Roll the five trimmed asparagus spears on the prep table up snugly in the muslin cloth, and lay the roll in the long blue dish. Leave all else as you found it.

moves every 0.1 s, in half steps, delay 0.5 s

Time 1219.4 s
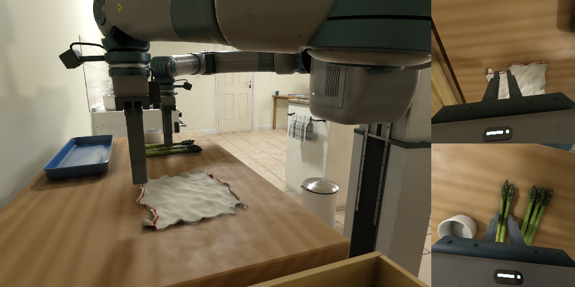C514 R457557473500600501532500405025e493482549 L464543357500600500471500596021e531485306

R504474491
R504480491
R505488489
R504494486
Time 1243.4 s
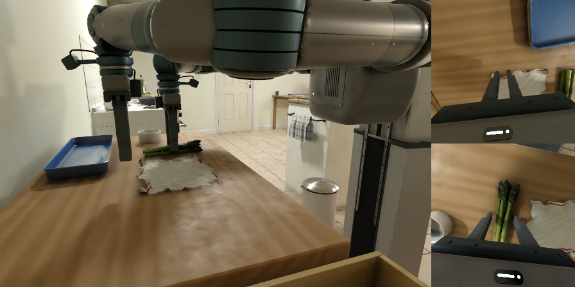C514 R463555454500600501531501405063e487481535 L449542386500600500472500596021e511486330

hold
hold
R502498501500502500497
hold
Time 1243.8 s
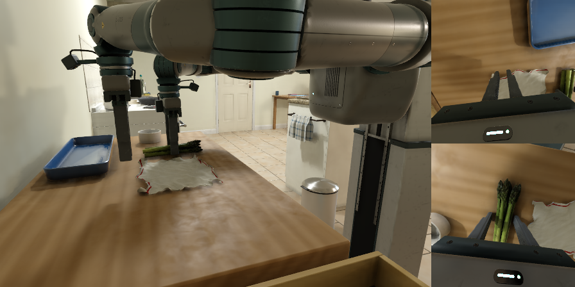C514 R463558454500600501531501405063e487483535 L449542386500600500472500596021e511486330

R502498501500500500497
hold
R503498499500500500497
hold
R502498501500500500497
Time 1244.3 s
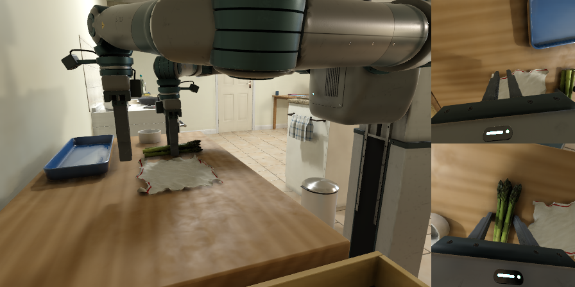C514 R463559454500600501530501405060e487483535 L449542386500600500472500596021e511486330

hold
R502498501500500500497
hold
R502498501500500500497
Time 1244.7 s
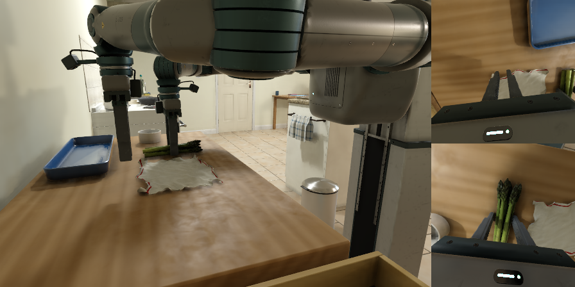C514 R463559454500600501530501405054e487483535 L449542386500600500472500596021e511486330

hold
R502498501500500500497
hold
hold
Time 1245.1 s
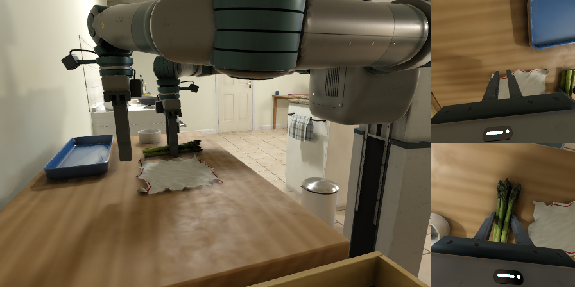C514 R463559454500600501530501405048e487483535 L449542386500600500472500596021e511486330

hold
hold
hold
hold
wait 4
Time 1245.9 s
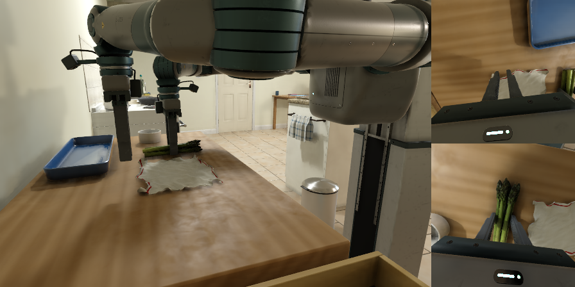C514 R463559454501600501530501405044e487483535 L449542386500600500472500596021e511486330

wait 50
R503498499
R503496499
R503494499
R503492499
R503490499
R503488499
R503488499
R503486499
R503484499
R503482499
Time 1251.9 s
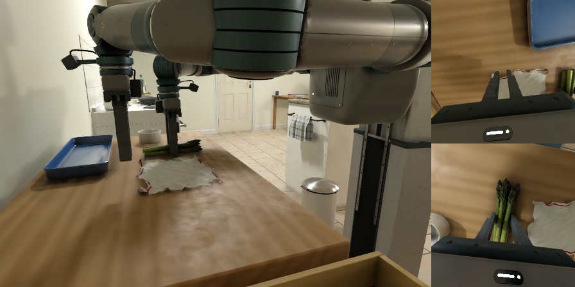C514 R463558454501600501530501405044e487483535 L449542386500600500472500596021e511486330

R503484499
R503488499
R503492499
hold
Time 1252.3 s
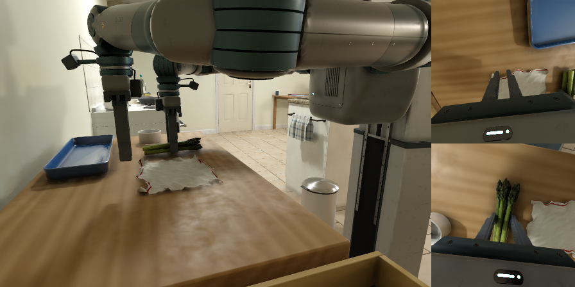C514 R464556454500600501530501405044e487482534 L449542386500600500472500596021e511486330

hold
hold
R502494497
R504492491
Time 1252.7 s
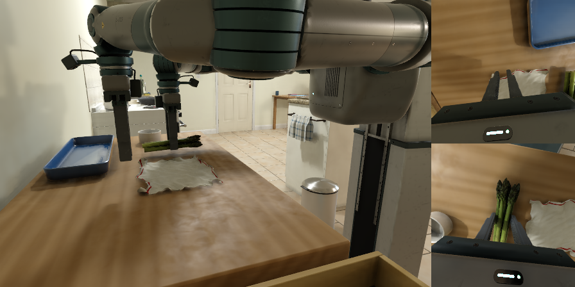C514 R464554454500600501530501405044e487481534 L449542386500600500472500596021e511486330

R504490486
R505490482
R504492479
R504494479500502500500
R506496477
R506496473
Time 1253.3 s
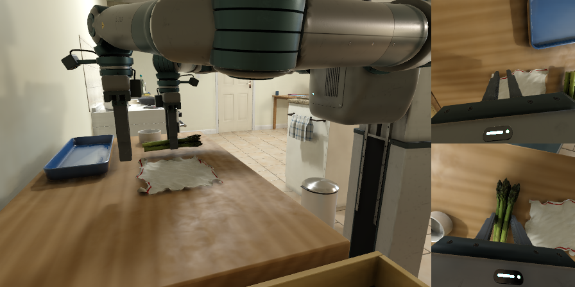C514 R464553453501600501530501405044e487480534 L449542386500600500472500596021e511486330

R507496468
R507498464
R508498460
R508498455
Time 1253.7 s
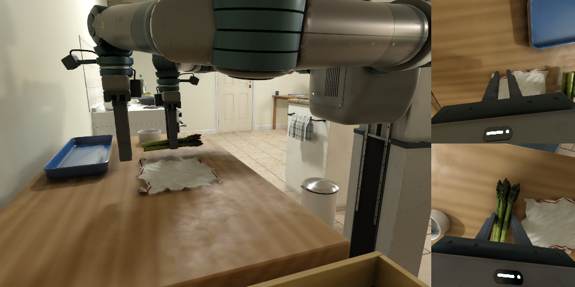C514 R464553449501600501530501405044e486480531 L449542386500600500472500596021e511486330

R507496450
R508496448
R510498442
R511498440
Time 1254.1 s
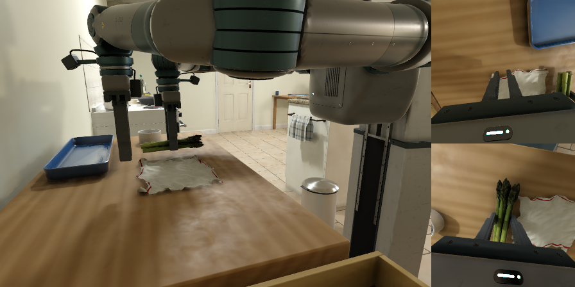C514 R465552444501600501529501404044e485480526 L449542386500600500472500596021e511486330

R509498439 L502498501
R510498442
R509498446
R510496449
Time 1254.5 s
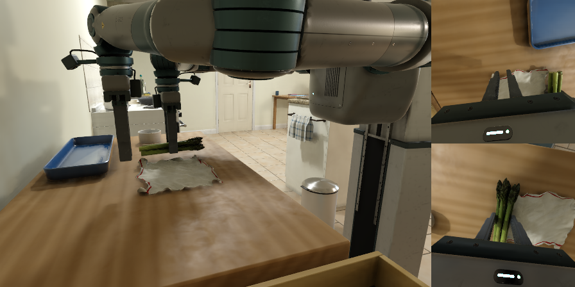C514 R466552436501600501529501404044e484480518 L449542386500600500472500596021e511486330

R511496455
R509496461
R509498468
R509500472
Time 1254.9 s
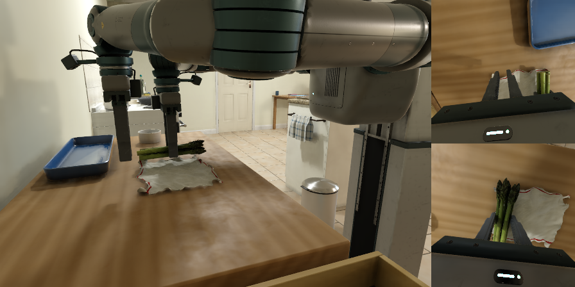C514 R468552426501600501529501404044e483480508 L449542386500600500472500596021e511486330

R507502476
R507504478
R508504481
R507506483
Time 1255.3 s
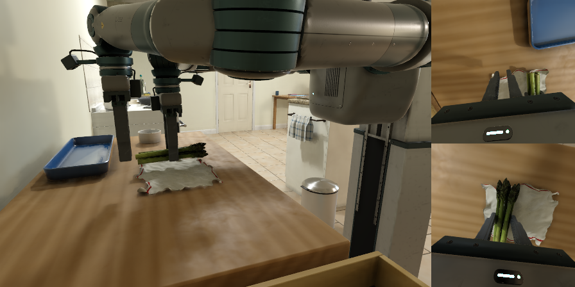C514 R469552417501600501529501404044e484481500 L449542386500600500472500596021e511486330

R507508483
R507508483
R506510484
R505508489
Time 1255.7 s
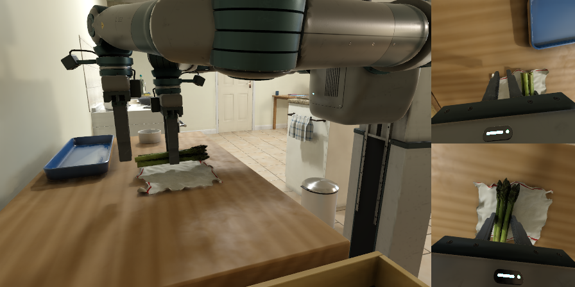C514 R470553413501600501529501404044e484481496 L449542386500600500472500596021e511486330

hold
hold
R502498501
hold
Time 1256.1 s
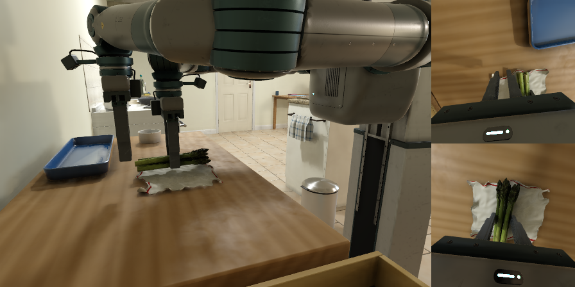C514 R471554409501600501529501404044e484482492 L449542386500600500472500596021e511486330

R502498501
hold
hold
R504500501
R504502501
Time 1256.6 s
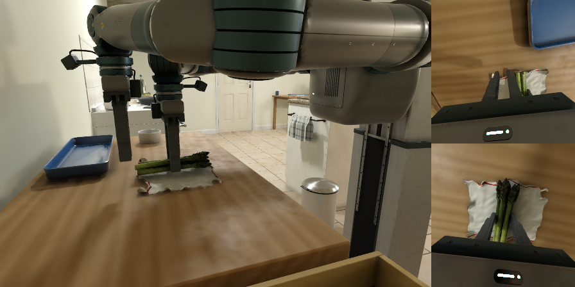C514 R471556408501600501529501404044e484483491 L449542386500600500472500596021e511486330

R504504501
R504504501
R504502501
R504502501
R504502501
R504502501
hold
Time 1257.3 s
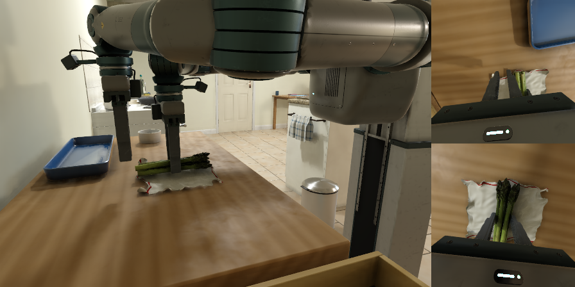C514 R471557407501600501529501404044e484483491 L449542386500600500472500596021e511486330

hold
hold
R503500502
hold
